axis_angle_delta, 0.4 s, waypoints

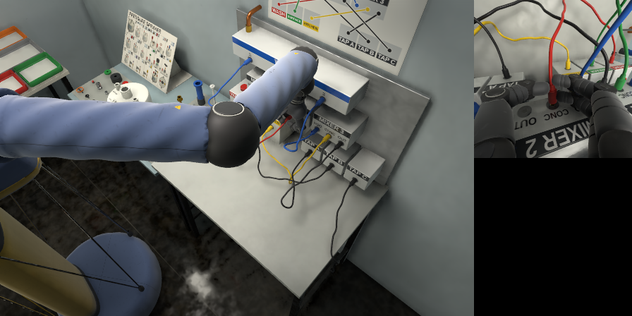R 912 -384 1016, 12 30 -95, -3 95 30, 5, tips 0 -17 158, 15 7 160, -15 16 159. Base. Camera 255 -969 1961, 35 49 -80, 76 -64 -6

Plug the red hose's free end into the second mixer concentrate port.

position: 0.5 0.1 0.2; rotation: 0.06 0.04 1.00 1.0; gripper: 0.0; thumb: 0.0 1.2 -0.6; index: 0.0 -0.9 -0.5; middle: 0.0 -0.9 -0.4
base: 0.0 0.0 0.1
